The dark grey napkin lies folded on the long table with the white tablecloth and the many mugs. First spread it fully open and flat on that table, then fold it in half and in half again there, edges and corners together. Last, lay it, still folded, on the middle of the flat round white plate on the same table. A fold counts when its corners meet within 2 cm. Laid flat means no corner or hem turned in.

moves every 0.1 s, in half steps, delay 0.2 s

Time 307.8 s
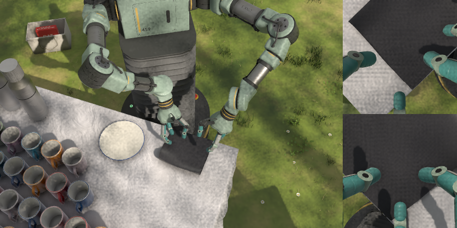C556 R488813431518589459403523507055t500464646i531518647m470518646e426714438 L521802418457588480423477560069t500543647i537479647m463478647e585714477

R525500496m497499501
R521498497
R516498499m496499501
R510498500
R504496501m496499501
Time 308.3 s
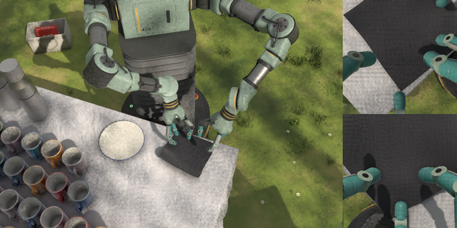C556 R493813429518589459403523507055t500464646i531518647m471519646e430715439 L521802418457588480423477560069t500543647i537479647m463478647e585714477

R500488502
R495480503m496498501
R481478507
R466480508m500500499e476480500
R458490511m502501499
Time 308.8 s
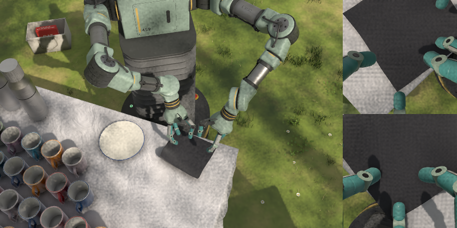C556 R494811429518589459403523506057t500464646i531518647m467517647e431714439 L521802418457588480423477560069t500543647i537479647m463478647e585714477

R458498511
R470502509
hold
hold
hold
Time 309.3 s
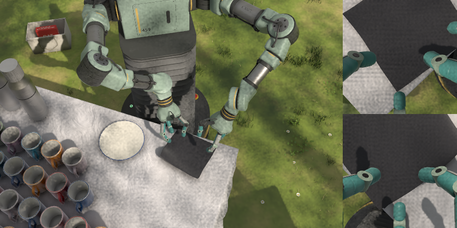C556 R487810431519589459403523507056t500464646i531518647m468518646e426711439 L521802418457588480423477560069t500543647i537479647m463478647e585714477

L477498478
L457498452
L437498428
L432498421
L430498421
L432498421
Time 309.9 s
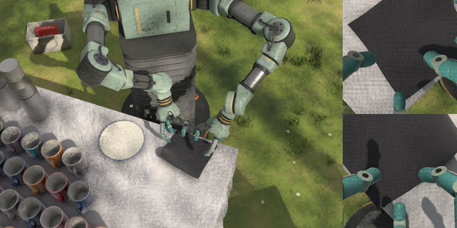C556 R487810431518589459403523507056t500464646i531518647m468518646e425711438 L516803412457588480423477560069t500543647i537479647m463478647e580716473

L432498421
L434498424
L446506438
L457512454
R507498497 L469520468
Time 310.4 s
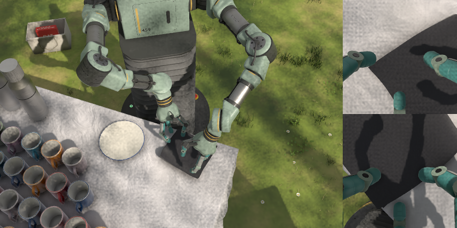C556 R487810431518589459403523507056t500464646i531518647m468518646e425711439 L503803396457588480423476560069t500543647i537479647m463478647e563722462

R513498494 L474518473
R520498489 L481520479
R522500488 L487516482
R518502491 L490516486
R511506496 L492514488
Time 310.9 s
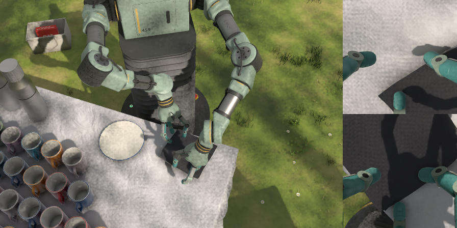C556 R488810430518589459403523507056t500464646i531518647m468518646e427712439 L496806387457588480423477560069t500543647i537479647m463478647e552728457

R504508499 L493512493
R502510500 L495512495
R500508500 L498508498
R500506502 L498508500
hold
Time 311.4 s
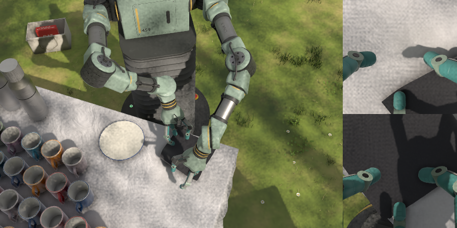C556 R491812429518589459403523507056t500464646i531518647m468518646e428713439 L494810384457588480423477560069t500543647i537479647m463478647e548732456

hold
R497500504 L501498506
R497500508 L502498511
R494500511m500501501 L505498517
R494500513m499501501 L508498522
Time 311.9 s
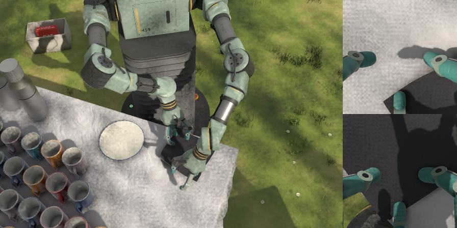C556 R491813429518589459403523507056t500464646i531518647m469517646e429714438 L494811384457588480423477560069t500543647i537479647m463478647e547733456

R493498515m498502501 L508496524m499501500
R493498515 L508496524e517492505
R496498513m497503501 L505496521e511490504
R496498511m496502501 L505496517m498500500
Rm496502501
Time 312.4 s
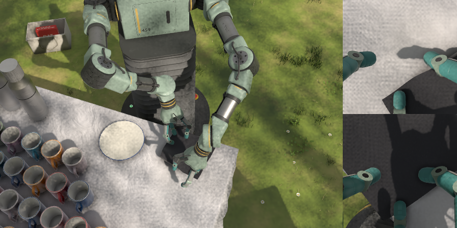C556 R490813431518589459403523507054t500464646i531518647m471517646e428714438 L496812387457588480423477560068t500543647i537479647m464479647e551732457

Rm495502501
Rm495503501 Lm498499500
hold
Rm495503501 Lm497499500
Rm494503501
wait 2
L501498504
Rm494502501
hold
Rm493502501
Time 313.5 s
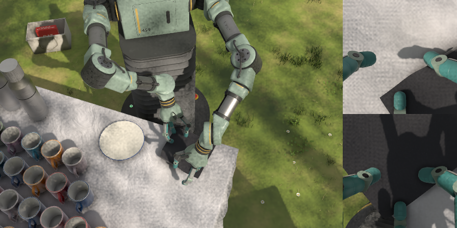C556 R489813432518589459403523507055t500464646i531518647m470518646e428714438 L497811389457588480423477560069t500543647i537479647m463479646e553730458

hold
Rm493503501
hold
R497500504 L501498506
R497500506 L502498511
R494500509 L504498515
R494500513 L505498519
R492500513 L506498521
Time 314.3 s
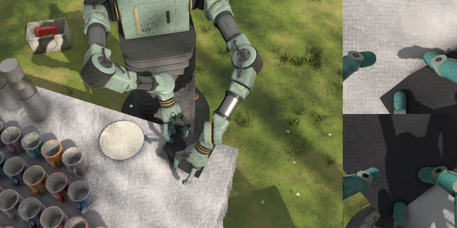C556 R489813432518589459403523506056t500464646i531518647m469518646e428714438 L497811390457588480423477560069t500543647i537479647m463479646e554730458

R492500513 L506498521
R492500513 L506498521
R491500515 L506498521m497499501
R491500515 L506498521
R494500513 L505498521m496499501
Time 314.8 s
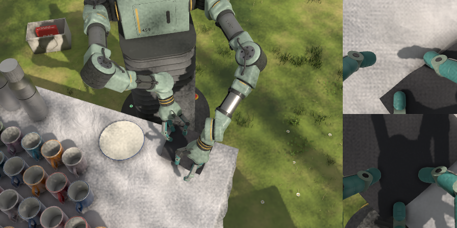C556 R488813434518589459403523507056t500464646i531518647m469517646e428714438 L498811393458588479423477560069t500543647i537479647m463479646e557728459

R494500511m494504501 L505498519
R494500509 L504498515
R495500507m494505502 L502498511
L501498508
hold
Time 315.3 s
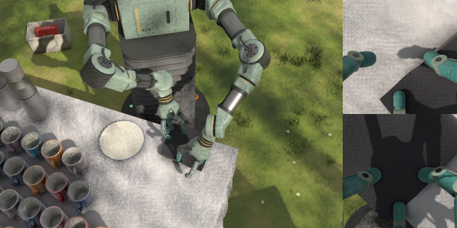C556 R487813436518589459403523506056t500464646i531518647m468517646e428714438 L500811397458588479423477560068t500543647i537479647m464478647e560726460

R497500504 Lm495499501
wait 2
Lm494499500
R498496502t500497500i503502500m491507501 L498496502
R498492502m490508501 L498490502
R498486502 L498484502
R498482502i501501500e500482502 L499480504
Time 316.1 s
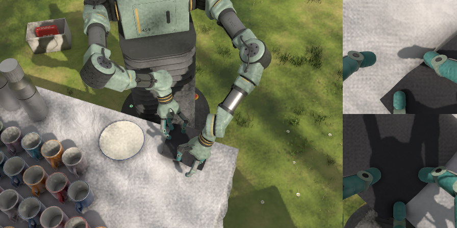C556 R487813437518589459403523507057t500463646i532518647m469518647e428714438 L500811397458588480423477560069t500543647i537479647m463478647e561726461

R499480508498502500500t500492500i507504500m486509499 L511476516500500502500t500504500i504498500m495498500
R497482516496504499500m491505499 L536474541497500506500m499499500
R496484526494508499500m499500499 L558472565497500508500m501499500
R495486532492510497500m504496500 L572472579494500509500
R496486534492510497500m505496500 L571474585496500511500m502500500
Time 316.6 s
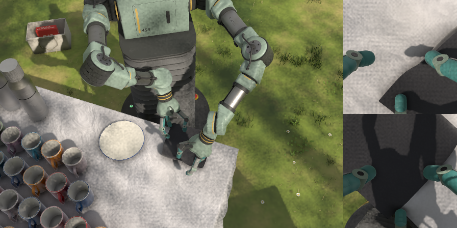C556 R487810437518589458403523507078t500455646i538522647m454528647e429711439 L501808399457588480423476560077t500545647i539477647m457477647e564723462

R496488534490510496500 L569478583496500511500
R499492532492510497500 L563486582496500511500
R501496531492510499500 L556494577494500509500e574500567
R505500531492510499500 L548504575496500510500e564506564
R507502532492510499500 L542512574496500510500
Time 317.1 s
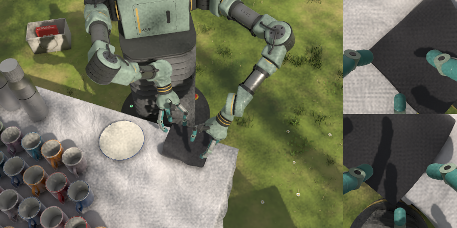C556 R486808443517586452404526512078t500453646i540523646m459524647e434711440 L516804415450584476425473560077t500546647i540477647m459476647e584719476

R508504534492510497500 L540514574496500510500
R511506532492510497500e556512516 L538518573496500510500
R509514528492510497500e556512516 L532524562496500510500
R505526517e554508517 L519536544
R503538509e548508516 L507546528
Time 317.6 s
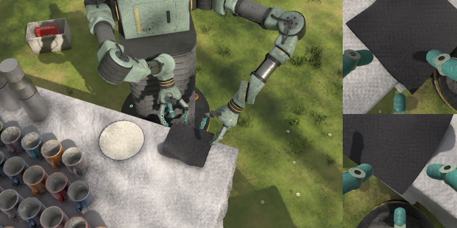C556 R488808449515583447406528518078t500453646i540523646m459524647e443713442 L525806429445579473427470561077t500546647i540477647m459476647e597721490

R500544500e546506518 L499554516
R500538500e540506517 L498546512
L497528508
R500508502
R498500502
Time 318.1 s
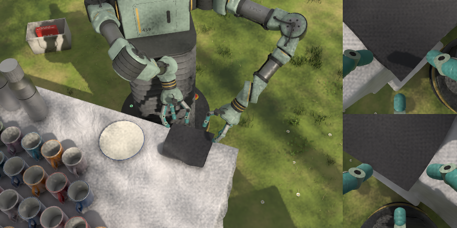C556 R489816451514582444407529520078t500453646i540523646m459524647e454715446 L528815435443577473428468561077t500546647i540477647m459476647e600728494

hold
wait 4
L496496501
hold
hold
hold
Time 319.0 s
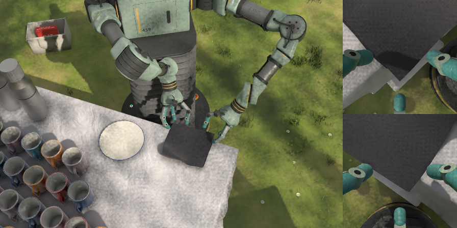C556 R489817451514582444406529520078t500453646i540523646m459524647e456715447 L528817436443577473428468561077t500546647i540477647m459476647e600729494

hold
L500490510506492503500e505500507
L504484515515480507500e509504516
L503482517536450516500e509502516
L500488510556422526500e508510514
L497494506572402533500
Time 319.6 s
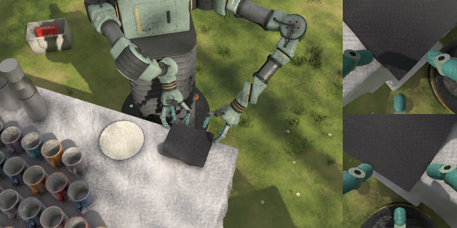C556 R489817451514582444406529520078t500453646i540523646m459524647e456715447 L528816436443577473426465558077t500546647i540477647m459476647e600729494

L497498504579394538500
L498496502581390538500
L498496502581390538500e500504500
L498496502581390538500
L497498504581390538500
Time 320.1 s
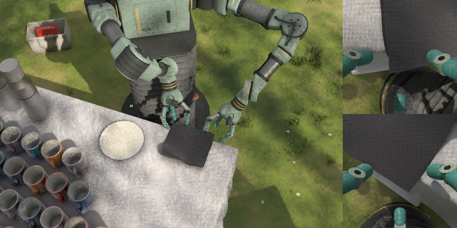C556 R489817451514582444406529520078t500453646i540523646m459524647e456715446 L528815437443577473423438484077t500546647i540477647m459476647e601729496

L497498504583390539500e498504498
L498496502577394536500e500506500
L496496501556424526500
hold
L497496504511484506500
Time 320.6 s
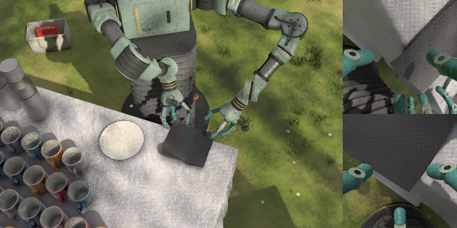C556 R489817451514582444406529520078t500453646i540523646m459524647e455715447 L528815437443577473482456412077t500546647i540477647m459476647e601729496

L498496502
hold
hold
R503500484e483508491
R505504468e465516482
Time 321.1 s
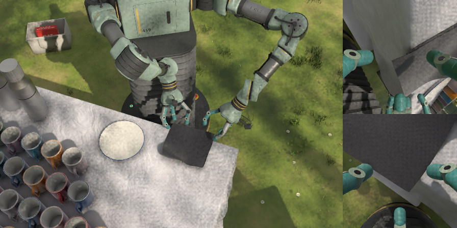C556 R489817451514582444406529520078t500453646i540523646m459524647e455715447 L528815437443577473502468405077t500546647i540477647m459476647e601730497

R508506453e455520478
R507506448e462512483
R507502457500500500500e473506489
R506500466
R504498476
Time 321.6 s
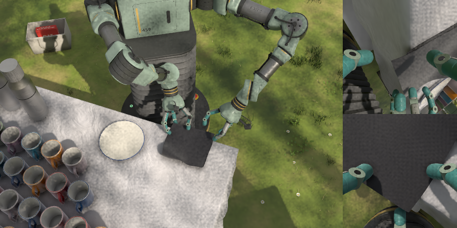C556 R490818444514582444406529520078t500453646i540523646m459524647e450717444 L528815437443577473502468405077t500546647i540477647m459476647e601729497

R503498480t500502500i498499500m503498500
Rt500507499i491495499m509495499
R500496498t500503500i497499500m503498500
R497496506t500504500i495497499m505497499
R496496510t500512498i486492496m515491496
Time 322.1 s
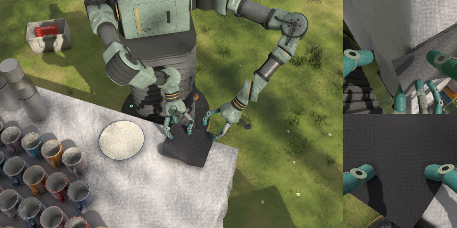C556 R492818439513582445406529520068t500457646i536521646m463521646e447717443 L528815437443577473502468405077t500546647i540477647m459476647e601729497

R498496510t500501500i498499500m502499500
R498496510t500509499i489493498m512493498
R498496510t500499501i503502502m497502502
R496496510t500506499i494496499m507496499
R496496510t500501501i503502502m497501502
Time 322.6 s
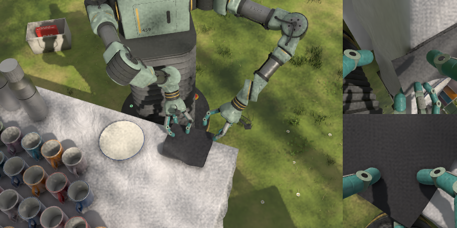C556 R491818440513582444406529520048t500465646i527515645m473515645e448717443 L528815437443577473502468405077t500546647i540477647m459476647e601729497

R496496510t500505499i494496499m507496498
R496496510t500500501i500500501m499500501
R498496510t500503500i496498499m505498499
R498496510t500511497i486492495m514492495
R498496510t500503501i498499501m502499501
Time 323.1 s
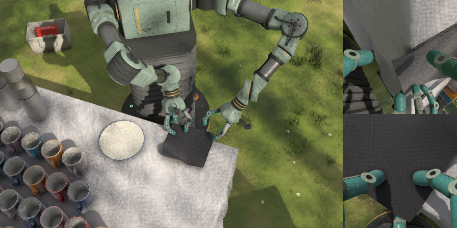C556 R491818442513582444406529520042t500469646i525514645m476514645e449717443 L528815437443577473502468405077t500546647i540477647m459476647e601729497

R497496508t500502501i500500502m499500502
R497496508t500500502i502501503m497501503
R495496507t500503500m500500501
R497496508t500504500i496498500m504498500
R497496508t500504500i497498500
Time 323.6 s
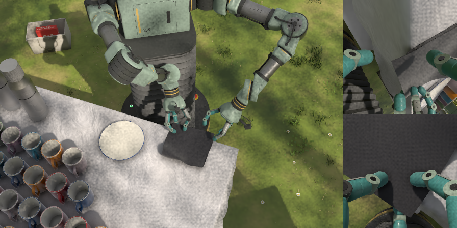C556 R491817444514582444406529520032t500475646i520512646m480511646e449717444 L528815437443577473502468405077t500546647i540477647m459476647e601729497

R497496508t500504500i496498500m504498500
R497496508t500504500i496498500m504498500
R497496508t500504500i496498500m504498500
R497496508t500504500i496498500m504498500
R497498508t500504500i496498500m504498500
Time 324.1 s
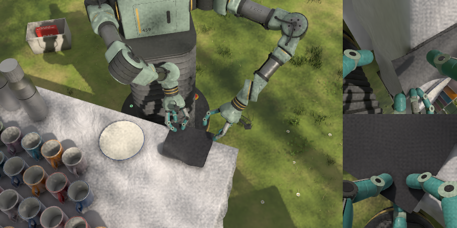C556 R491817445513582444406529520020t500481646i515509646m485509646e450717444 L528815437443577473502468405077t500546647i540477647m459476647e601729497

R497498508t500504500i495498500m505497500
R494498509t500504500i495498499m505497499
R494498509t500505500i494498499m506496499
Rt500505500i493498499m507496499
R497498506t500506500i493498499
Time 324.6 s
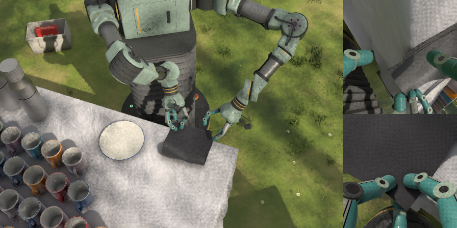C556 R490817446514582444406529520013t500486647i514506648m487507648e450717444 L528815437443577473502468405077t500546647i540477647m459476647e601729497

Rt500507499i496500499m504498498
Rt500513494i482493490m519489489
Rt500523486i469485478m532481476
Rt500529479i462481467m540476464
Rt500526481i470486474m537476465
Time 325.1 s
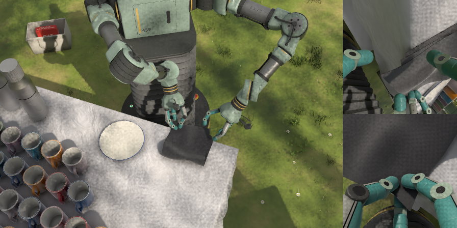C556 R490817446514582444406529520005t500491647i508502646m489508649e451717444 L528815437443577473502468405077t500546647i540477647m459476647e601729497

hold
Rm535477466
hold
Ri471486475
hold
R497498504
R497492504
R497486504
R498480502
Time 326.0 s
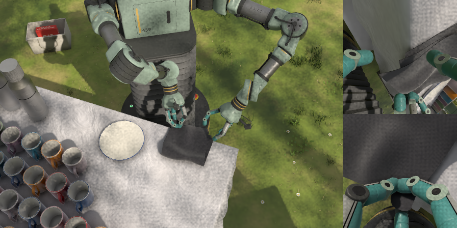C556 R490816447514582444407529520000t500492646i504499643m492508648e451717444 L528815437443577473502468405077t500546647i540477647m459476647e601729497

R498478502
hold
hold
hold
hold
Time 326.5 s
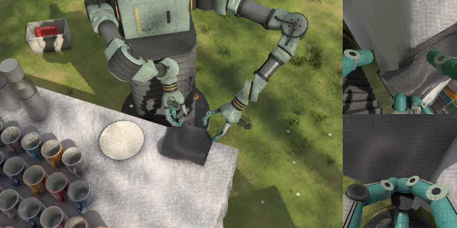C556 R490813447514582444406529520000t500492646i505499643m493507648e450714444 L528815437443577473502468405077t500546647i540477647m459476647e601729497

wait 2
R495498503
R493498507
R488498512
R487498514
R487498516
R487498514e506500503
R488498512e506498503
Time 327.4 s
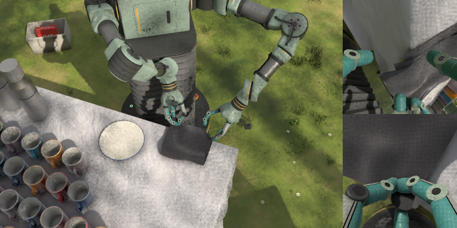C556 R489813448514582444406529520000t500492646i505499643m493507648e450714444 L528815437443577473502468405077t500546647i540477647m459476647e601729497

Re506494503
R495498505
hold
hold
hold
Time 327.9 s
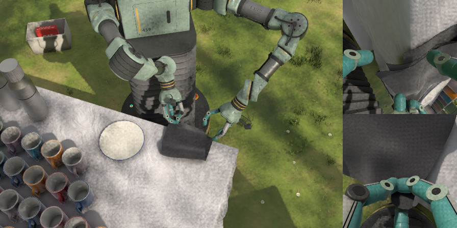C556 R487813450514582444406529520000t500492646i505499643m493507648e451713445 L528815437443577473502468405077t500546647i540477647m459476647e601729497

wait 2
R499496496500504500500
R500494490500506500500
R501492480500512500500
R502490474500516500500
R505490468500518500500
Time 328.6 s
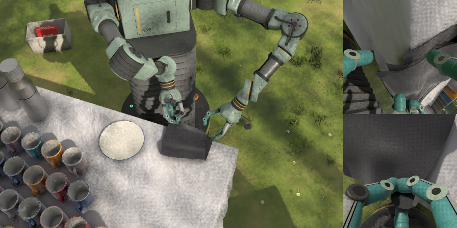C556 R487813449513582444407529521000t500492646i505499643m493507648e451713445 L528815437443577473502468405077t500546647i540477647m459476647e601729497

R505492468500520500500
R506494466500520500500
R504498466500522500500
R502500466500520500500
R499504469500520500500
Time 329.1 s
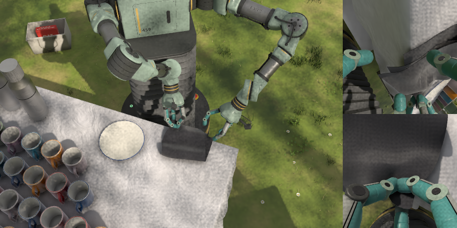C556 R488812443506582443410529533000t500492646i505499643m493507648e449712444 L528815437443577473502468405077t500546647i540477647m459476647e601729497

R496502475500516500500
R495500481498514500500
R494498487498510500500
R495498493
R496498497
